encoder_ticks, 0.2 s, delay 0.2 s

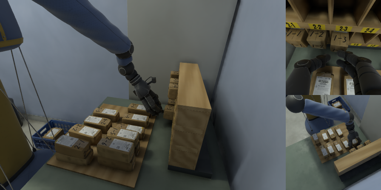R joints 87 6 -123 80 -47 -37 -105, 942 72 75, 64 -3 -77, -4 -100 0, 17, tips 0 -20 175, 15 19 177, -15 20 177. Torso joints 854. Base. Camera 972 -593 503, -15 87 -47, 98 18 2
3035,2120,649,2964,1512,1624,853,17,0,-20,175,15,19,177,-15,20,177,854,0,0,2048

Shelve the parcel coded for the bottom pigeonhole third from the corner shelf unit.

3034,2119,647,2955,1520,1628,845,20,0,-22,177,15,22,179,-15,20,179,854,0,0,2048
